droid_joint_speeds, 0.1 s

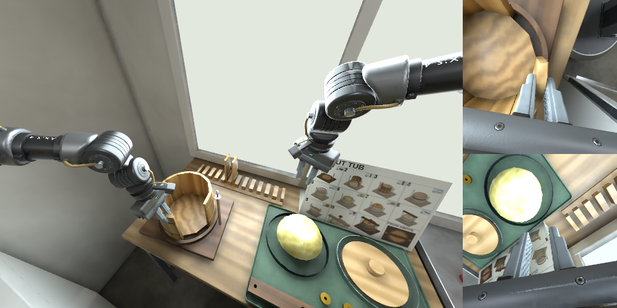R joints 130 22 -126 109 -60 29 -143, 500 -194 315, -1 -1 -100, 70 71 -1, 25. L joints 107 51 -116 130 -60 6 -115, 398 258 179, -5 -25 -97, -98 21 0, 12. Torso joints 753. Base. Camera 136 8 682, 78 7 -62, 9 -100 0

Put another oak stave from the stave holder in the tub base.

[0.00, 0.01, 0.00, 0.01, 0.00, 0.00, 0.01, 0.77, 0.00, 0.00, 0.00, 0.01, 0.00, 0.00, 0.01, 0.75, 0.000, 0.000, 0.000, 0.00]
